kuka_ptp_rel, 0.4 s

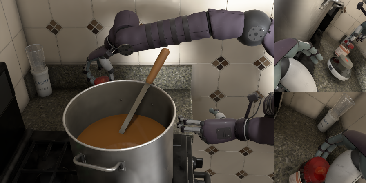R joints -11 55 -19 49 -23 45 32, 833 -294 1033, 0 0 -100, 93 -37 0, 54, tips 15 8 140, 24 74 141, 6 79 141, -9 36 58, -23 35 52. L joints -5 46 44 132 31 -70 23, 508 -158 1000, 44 -83 -35, -89 -46 -1, 95, tips 15 13 139, 24 -97 141, 7 -97 141, -9 -32 70, -22 -32 63. Torso joints 520. Camera 581 674 1668, 11 -82 -57, -99 -10 -5

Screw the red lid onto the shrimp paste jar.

R: PTP_REL {A1 0.24, A2 -0.52, A3 0.59, A4 0.61, A5 0.07, A6 -0.68, A7 -1.63}
R: GRIP(65.5)
R: SET_thumb({thumb_x 0.0, thumb_y -35.0, thumb_z 4.1})
R: SET_index({index_x 2.1, index_y 23.2, index_z 2.9})
R: SET_middle({middle_x 0.2, middle_y 24.0, middle_z 4.1})
R: SET_ring({ring_x 0.0, ring_y -1.0, ring_z 2.0})
R: SET_little({little_x 0.0, little_y -1.0, little_z 1.5})
L: GRIP(95.8)
